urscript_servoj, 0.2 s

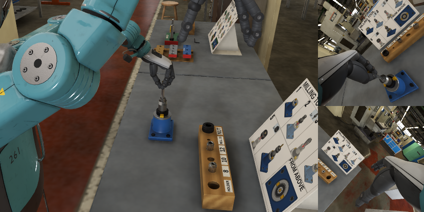R joints 126 2 -43 43 48 -113 29, 564 -104 529, 0 0 -100, 100 0 0, 96, tips 15 -12 123, 21 106 124, 4 106 125. L joints 111 84 -97 117 66 -63 38, 494 408 198, 9 8 -99, -100 0 -9, 0, tips 14 -41 124, 22 -47 124, 5 -58 126. Torso joints 306. Base. Camera 450 -661 691, 3 88 -48, 100 -2 3
servoj([2.1974, 0.0280, -0.7557, 0.7551, 0.8310, -1.9667, 0.5080]) # right
rq_move(0) # right
set_thumb([0.015, -0.012, 0.123]) # right
set_index([0.021, 0.106, 0.124]) # right
set_middle([0.004, 0.106, 0.125]) # right
servoj([1.9293, 1.4617, -1.6863, 2.0419, 1.1550, -1.0940, 0.6565]) # left
rq_move(255) # left
set_thumb([0.014, -0.041, 0.124]) # left
set_index([0.022, -0.047, 0.124]) # left
set_middle([0.005, -0.058, 0.126]) # left
set_torso([0.306])
set_base([0.000, 0.000, 0.0000])

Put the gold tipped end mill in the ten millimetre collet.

servoj([1.9155, 1.4640, -1.6923, 2.0450, 1.1400, -1.0788, 0.6656]) # left
set_thumb([0.016, -0.054, 0.119]) # left
set_index([0.021, -0.041, 0.122]) # left
set_middle([0.005, -0.050, 0.122]) # left
